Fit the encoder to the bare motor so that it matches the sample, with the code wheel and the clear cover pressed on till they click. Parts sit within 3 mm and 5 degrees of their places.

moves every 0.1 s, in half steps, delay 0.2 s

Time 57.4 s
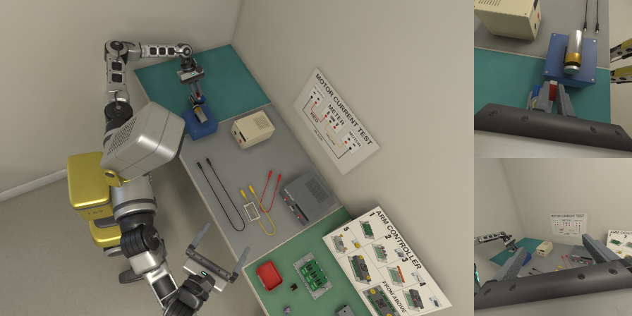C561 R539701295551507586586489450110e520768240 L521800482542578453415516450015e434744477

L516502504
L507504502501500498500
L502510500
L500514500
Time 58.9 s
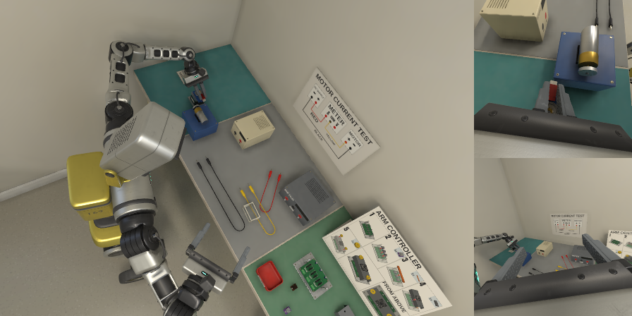C561 R539701295551507586586489450110e520768240 L525804483545577456416521451015e437745477

L498506499500498500500
L495502497499498502500
L498502499493500512500
L502502500487500522500e543496506
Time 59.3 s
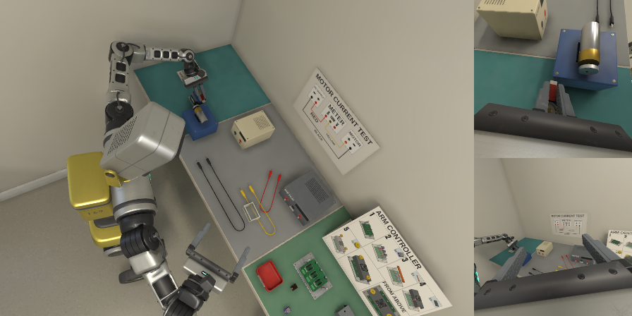C561 R539701295551507586586489450110e520768240 L525806483546577456416521450015e437745477

L502502501485500524500
L502502501489500521500
L502504501
L502502501499500504500
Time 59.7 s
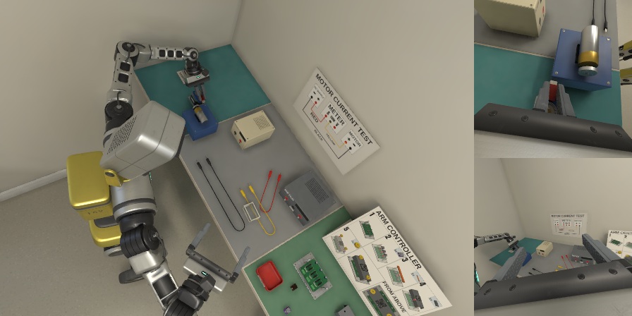C561 R539701295551507586586489450110e521769241 L525806483534579449414504449015e446745478

hold
hold
L500502502
L498502507
